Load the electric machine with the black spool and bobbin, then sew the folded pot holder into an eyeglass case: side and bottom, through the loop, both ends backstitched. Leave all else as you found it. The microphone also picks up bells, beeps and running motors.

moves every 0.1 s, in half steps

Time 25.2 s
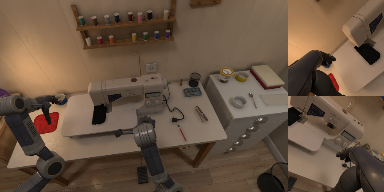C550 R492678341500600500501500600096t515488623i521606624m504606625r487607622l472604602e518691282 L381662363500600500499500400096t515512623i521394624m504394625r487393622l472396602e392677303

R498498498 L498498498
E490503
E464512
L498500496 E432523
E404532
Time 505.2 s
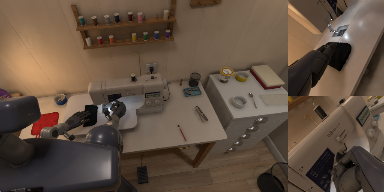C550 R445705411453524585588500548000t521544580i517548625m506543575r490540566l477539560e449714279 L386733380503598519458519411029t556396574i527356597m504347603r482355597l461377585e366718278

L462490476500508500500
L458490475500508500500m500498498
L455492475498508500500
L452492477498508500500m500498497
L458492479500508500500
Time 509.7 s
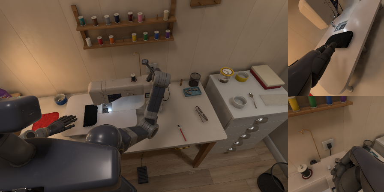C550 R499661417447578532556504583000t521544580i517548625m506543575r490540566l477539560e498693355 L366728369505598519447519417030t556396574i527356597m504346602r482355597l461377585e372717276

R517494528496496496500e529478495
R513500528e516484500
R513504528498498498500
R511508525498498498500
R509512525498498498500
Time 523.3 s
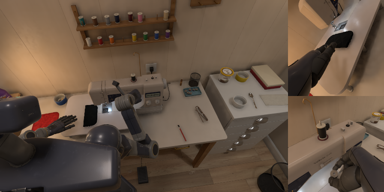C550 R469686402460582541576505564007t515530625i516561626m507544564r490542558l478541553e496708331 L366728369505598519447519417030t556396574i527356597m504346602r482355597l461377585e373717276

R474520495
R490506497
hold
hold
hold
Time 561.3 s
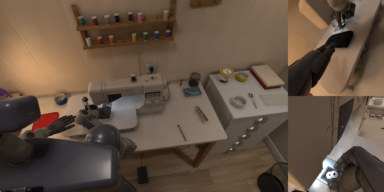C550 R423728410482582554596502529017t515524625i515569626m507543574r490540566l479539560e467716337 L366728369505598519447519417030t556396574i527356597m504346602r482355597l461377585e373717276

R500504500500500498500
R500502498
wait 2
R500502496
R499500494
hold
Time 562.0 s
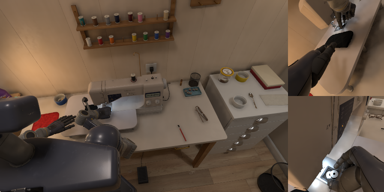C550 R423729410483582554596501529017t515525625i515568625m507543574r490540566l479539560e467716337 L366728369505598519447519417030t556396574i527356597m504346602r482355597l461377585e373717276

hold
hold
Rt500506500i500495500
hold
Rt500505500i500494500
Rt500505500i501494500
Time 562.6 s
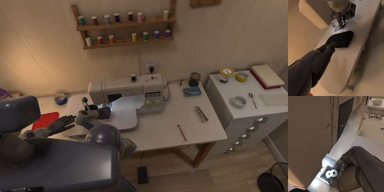C550 R423729409483582554596501529009t515530625i515564626m507543574r490540566l479539560e467716337 L366728369505598519447519417030t556396574i527356597m504346602r482355597l461377585e373717276

Rt500505500i500496500
Rt500501499i500497499
Rt500504498i501493498m500500499r500500499l500500499
Rt500507498i501490497m500500497r500500497l500500497
hold
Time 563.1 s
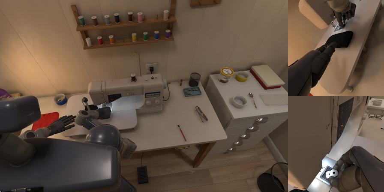C550 R423729409483582554596501529007t515532624i515563626m507543573r490540565l479539558e467716337 L366728369505598519447519417030t556396574i527356597m504346602r482355597l461377585e373717276

R500498498m500500497r500500497l501500497
R498494496m500500497r500500497
R499490494t500505498i501493498m500500497r500500497l500501498
R500488496t501504499i501495499m500500497
R502490496i501496499r500501499
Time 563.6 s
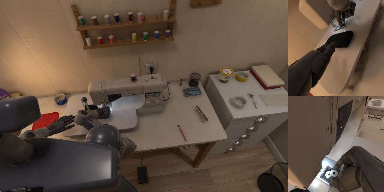C550 R423727409482582554596501529007t515531624i515562626m507544568r490540560l479540554e467716337 L366728369505598519447519417030t556396574i527356597m504346602r482355597l461377585e373717276

R502490496
R503490494
R501490494
R500492496
hold
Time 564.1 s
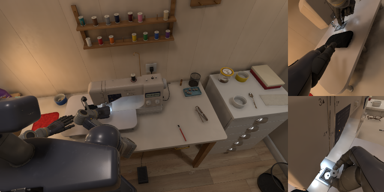C550 R423725408482582554596501529007t515531624i516562626m507544567r490541560l479540554e467716338 L366728369505598519447519417030t556396574i527356597m504346602r482355597l461377585e373717276

hold
hold
R509494495500498498500 L508498503
R519488490500494500500 L517496508
R523484489502494500500e517506476 L521496508
R525484489502492500500e517506476 L523498509500500502500
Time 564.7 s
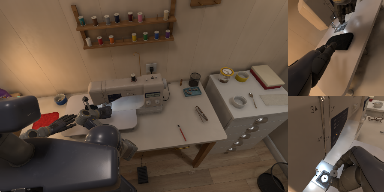C550 R427723407481582554595501532007t515531624i516562626m507544567r490541560l479540554e469717334 L369728371505598519447519417030t556396574i527356597m504346602r482355597l461377585e371717277

R529484489500492500500e512510467 L525498511
R534484488500492500500e507512456 L525498513498500500500
R538484488500490500500e504512448 L525500513498500500500
R540484488500490500500e498512443 L527500513
R541482490500490500500e489510440 L531498513500500500500
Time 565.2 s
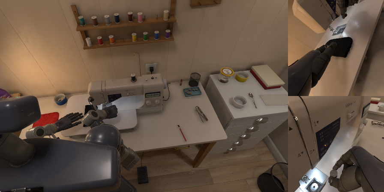C550 R435719404476582552592501540007t515531624i516562626m507544567r490541560l479540554e471720322 L375728374505598517447517417030t556396574i527356597m504346602r482355597l461377585e366719279

R543482493500488500500e479510437 L532498516500498502500
R543486495502488500500e469508438 L532500518
R541488494502490500500e460506443 L534500518498500500500
R539488494502490500500 L536498520498500500500
R539488496500490498500 L536498520
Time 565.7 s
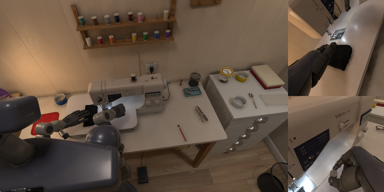C550 R446715403470582549587502549007t515531624i516562626m507544567r490541560l479540554e462721306 L385728379503599515448515416030t556396574i527356597m504346602r482355597l461377585e358721287

R534492498500492498500 L536498518500500500500
R530494497502494500500 L534498516498500502500
R527494497502494500500 L534502516
R522494498500494500500 L535506514
R512496497 L535508514
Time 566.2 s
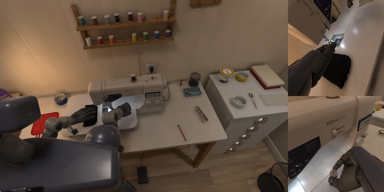C550 R455713403467582547583501556007t515531624i516562626m507544567r490541560l479540554e457721302 L394728385502599514448513416030t556396574i527356597m504346602r482355597l461377585e349721298

L532510516500500500500
R500500498500500500500 L528514515
L527514513500500500500
L523512511
L519512508500498500500
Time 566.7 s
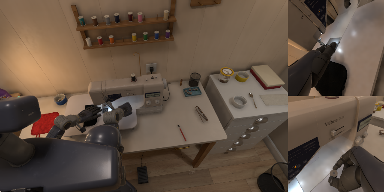C550 R456713403467582547582501557007t515531624i516562626m507544567r490541560l479540554e456721302 L403732390502599513448512416030t556396574i527356597m504346602r482355597l461377585e346720307

R500498498 L517512508
L515512508
L513512509
L511514507
L508508503
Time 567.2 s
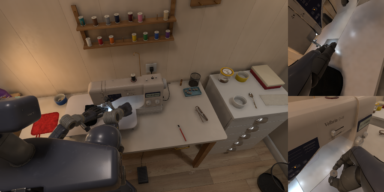C550 R456713403467582547582501557007t515531624i516562626m507544567r490541560l479540554e457721302 L407736392502599513448512415030t556396574i527356597m504346602r482355597l461377585e345720310

hold
hold
hold
L500504498
L500512498
L500518498
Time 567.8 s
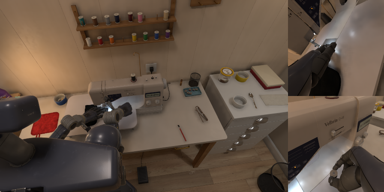C550 R456713403467582547582501557007t515531624i516562626m507544567r490541560l479540554e457721302 L408738393502599513448512415030t556396574i527356597m504346602r482355597l461377585e346720310

L500520498
L500522498m501500500
L502524498i500500499m500501501
L502524498
L502524498i500502502m501504504
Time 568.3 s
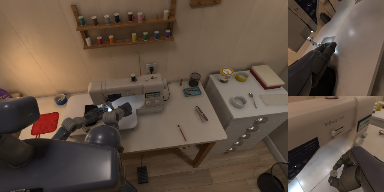C550 R456713402467582547582501557007t515531624i516562626m507544567r490541560l479540554e457721302 L408741393503599517449516416033t556396574i527354594m504343597r482354596l461377585e347721305

L500524498i500501502m501505506
L500526498m501505506
L500528498i500503504m501507509r501503503
L500530498i500506507m501508510
L500532498m501509511r501504505l499500500
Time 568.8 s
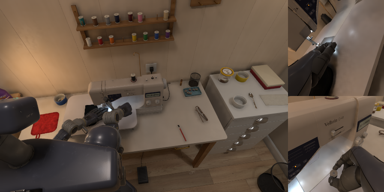C550 R456713402467582547582501557007t515531624i516562626m507544567r490541560l479540554e457721302 L408742393505598520449519416034t556396574i527353592m504342596r482353595l461377585e348721302

L500532498m502508509r501503504
L500532496483502508500i500506508m502509510r501504505
L498532496i500507508m502509510r501505505l500501501
Li500508509r501505506
Li500509510m502509511r501505506
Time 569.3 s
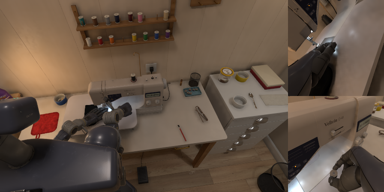C550 R456713402467582547582501557007t515531624i516562626m507544567r490541560l479540554e457721302 L408743393506597522449521417033t556396574i527353593m504343597r482354595l460377585e349721301

Lm502509511
L501534494i500509510m502510512r501506506
L501538492i500510511m502512513r501506507
L499542488m502513514
L500542486i500511511m502514515
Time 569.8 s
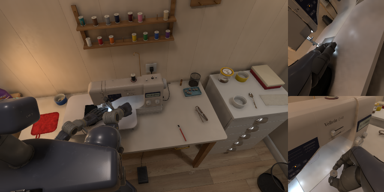C550 R456713402467582547582501557007t515531624i516562626m507544567r490541560l479540554e457721302 L408743393506597523450523417033t556396574i526354593m504343597r482354596l460377585e349721299

L500544484i501511512
L500544482m503515516l501501501
L500544480
L500546478i501513514m504516518r502508509l501501502
L501546476m504517518
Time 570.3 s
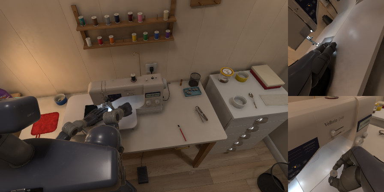C550 R456713403467582547582501557007t515531624i516562626m507544567r490541560l479540554e457721302 L408744393506597523450523416034t556396574i526353592m503342596r481352594l460376584e350721297

L501546474i502514515m504518519r503509510
L501546474i502515516m504519520r503510510
L501546472i503516516m505520520r503510511
L502548468i503517517m505521521l501503503
L502548466m505522522r503511512
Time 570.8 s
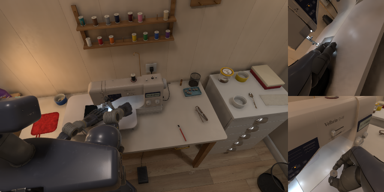C550 R456713403467582547582501557007t515531624i516562626m507544567r490541560l479540554e457721302 L409744392506597524451523416034t556396574i526353592m503342596r481353594l460376584e351721296

Li503518518m506523522l501503504
Lm506524523r504512512
Li504519519m506525523l500504504
Li504520519m506526524r504513512l500502502
Li504521519m506527524r504513512l500502502
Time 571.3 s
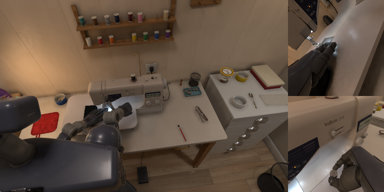C550 R456713403467582547582501557007t515531624i516562626m507544567r490541560l479540554e457721302 L409743392506597524451524416032t556396574i526354594m503343598r482355596l460377585e351721295

Li504522520m506528524r504512512l500503503
L503550472i504522520m506529524r504513512
L505550474i504523520m506529524r503513512
L507548475m506529524r503513512l500502501
L509548475m506529523r503513512l500501501
L513550477i504522518m506529523l501500500
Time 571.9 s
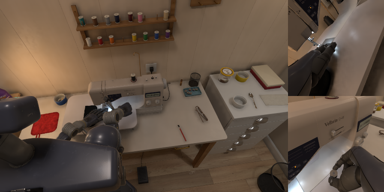C550 R456713403467582547582501557007t515531624i516562626m507544567r490541560l479540554e457721302 L409743392507597524452525416030t556396574i526356597m503346601r482357599l460380587e350721297

L513550477m507529522l500499500
L515550477i505520516r504510510l500498498
L517548478r504509509
L519550478m507527520r504507507
L520550480
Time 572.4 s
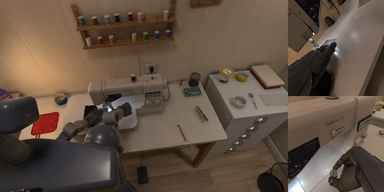C550 R455713402467582547582501557007t515531624i516562626m507544567r490541560l479540554e457721302 L410742393507597525453525415026t556396574i525360601m503349605r482360603l460378585e350721298

L520550480i506517513
L522548482m508524518r504505505
L522550482r504504504
Li507514511m509522516r504503502
Li508513510m510521515r503501501
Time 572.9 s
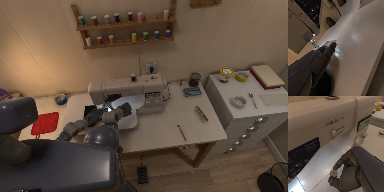C550 R455713402467582547582501557007t515531624i516562626m507544567r490541560l479540554e457721302 L411741393507596525454526415024t556396574i525363603m502352607r484362604l460378585e349721300

Lm510520515r503501500
Li509512509m511519514r502500500
L516550482i509511508m511518514r501499499
L514550481i509510508m512517513r500499499
L510548481i510509507m512516513r499496496
L508546483i510508507m512516513r498497497
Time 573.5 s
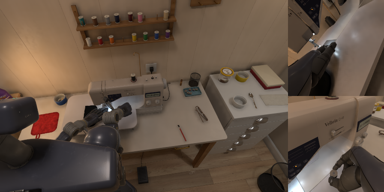C550 R456713402467582547582501557007t515531624i516562626m507544567r490541560l479540554e457721302 L410741393507597524454525415027t556396574i526360601m504349605r485358600l460378585e349721299

L508546483i510507506m512516513r498496496
L506544483i509506506m511516513r498498498
L506544485i509507506m511516513
L506542485i508508507r499500500
L504542484i507509509r500500499
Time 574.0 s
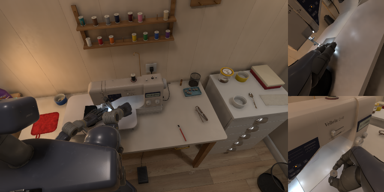C550 R456713402467582547582501557007t515531624i516562626m507544567r490541560l479540554e457721302 L409742392507597523453523415031t556396574i530356596m507345600r483354597l460378585e350721298

L502542484i506508508m508518516r500501501
L502540484i505507507m507519517r500501501
L500540486i504509509m506520518r499501501
L498542486m505521519
L496544483i503510510
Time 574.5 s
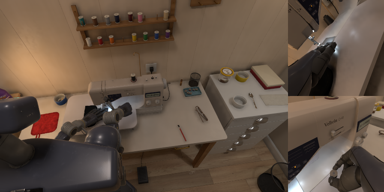C550 R456713402467582547582501557007t515531624i516562626m507544567r490541560l479540554e457721302 L408743392507597523451523416031t556396574i531355596m508344599r482354596l460378585e350721297

L496544483i502509508r499502502
L496542483i502510510m503522520
Li501509508m503523520
Li500510509m502523521r500502502
Li500508507m501524521
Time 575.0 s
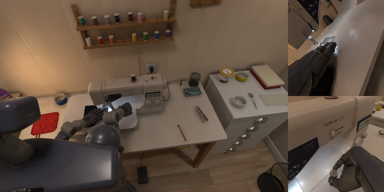C550 R456713402467582547582501557007t515531624i516562626m507544567r490541560l479540554e457721302 L407743392507597522450523416032t556396574i531354594m508344598r482354596l460377585e350721297

L498538484
L498528486i499508508m500525522
L497520490i499507507m500526523
L497516492i498507507m500527523r500503504
L497510492i497506506m499527523r501503504
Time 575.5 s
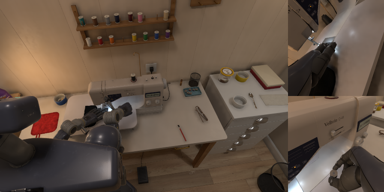C550 R456713403467582547582501557007t515531624i516562626m507544567r490541560l479540554e457721303 L407741392505598520449520416030t556396574i529357596m507346601r482356598l460377585e349721300

L495504489i497505506m499527522
L495500487r501501501
L495496487i498504505m499525519r500498498
L497494488i498504504
L497492492i500497498m500520515r500498498
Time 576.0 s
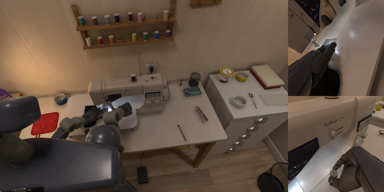C550 R456713403467582547582501557007t515531624i516562626m507544567r490541560l479540554e457721302 L407738391503599517448516416022t556396574i526363603m505355610r482356598l460377585e347721304

L495490487i501494495
L489490477i501495495m500516511
L483492468
L482492466i500499499m500508505
L484490466m500503502
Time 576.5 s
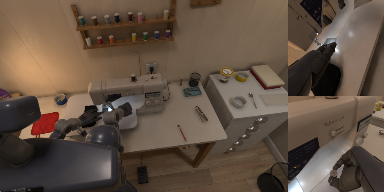C550 R456713403467582547582501557007t515531624i516562626m507544567r490541560l479540554e457721302 L404734384502599514448514416019t556396574i527356597m504368620r482355598l460377585e349721299

L485488468m500498499
L489488477m500494496
L493494489m500486490
Lm500487489
Lm500490491
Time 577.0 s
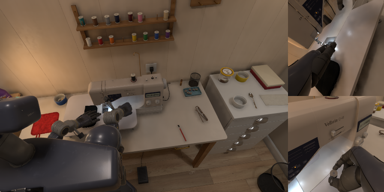C550 R456713403467582547582501557007t515531624i516562626m507544567r490541560l479540554e457721302 L402732381502599513448512415026t556396574i527356597m504354610r482355598l460377585e351721295

Lm500493493
L494496495m500494493
L485488492
L475484489
L469484487
